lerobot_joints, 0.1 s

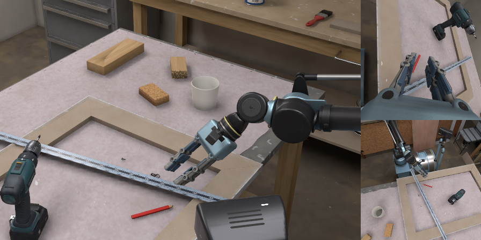R joints -102 -12 102 32 53 -78, 34 545 160, -55 50 -67, 32 86 39, 34. Camera -874 -54 1044, 69 46 -55, 56 -83 1
{"j1.pos": -102.1, "j2.pos": -12.1, "j3.pos": 102.3, "j4.pos": 31.7, "j5.pos": 52.7, "j6.pos": -77.7, "grip.pos": 28}

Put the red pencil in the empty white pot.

{"j1.pos": -98.8, "j2.pos": -9.2, "j3.pos": 105.6, "j4.pos": 35.3, "j5.pos": 56.9, "j6.pos": -72.6, "grip.pos": 28}
